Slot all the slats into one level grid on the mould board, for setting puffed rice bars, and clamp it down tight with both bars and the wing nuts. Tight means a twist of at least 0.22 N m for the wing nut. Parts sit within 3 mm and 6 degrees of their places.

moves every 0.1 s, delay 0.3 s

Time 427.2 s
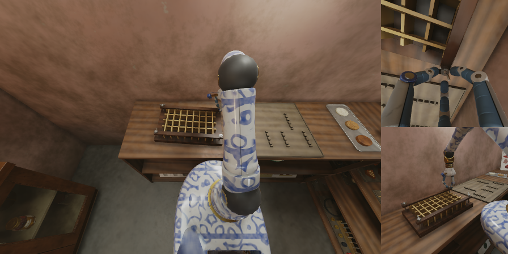C558 R549662384501600499540501592026t500479647i518510646m482510646e530556317 E500557

R499500495500547500500t500504497i492495496m506496496
R498500496500547500500t500509494i484492491m512493492
R497500496499548500500t500511495i480491490m513492492e481506500
R497500496499548500500t500510495i479491489m511494493
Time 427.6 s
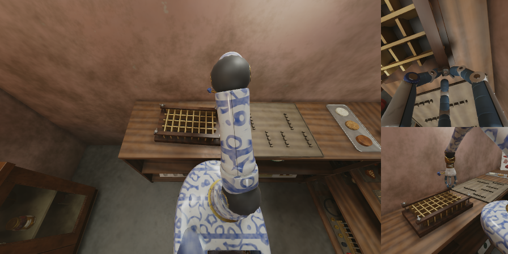C558 R549663382499600499588501547019t500484646i520509647m487508645e525557317 E500557

R497500496500547500500m506497497
R497500497499548500500t500507496i479494490m500500501
R497501498499547500500t500504498i481498493m496502503
R496500499499548500500t500505498i485495494m497501503
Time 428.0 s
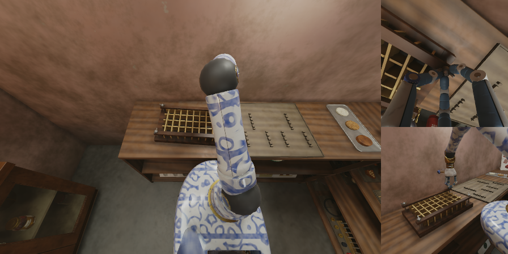C558 R548662381499600500598501480009t500487644i523505647m499501638e517558316 E500557

R496500499499548500500t500507497i485494493m499500501
R496501500499547500500t500508496i483494492m502499499
R497501501499547500500t500509496i481494492m503498498
R498500502500545500500t500510495i480493491m503498498
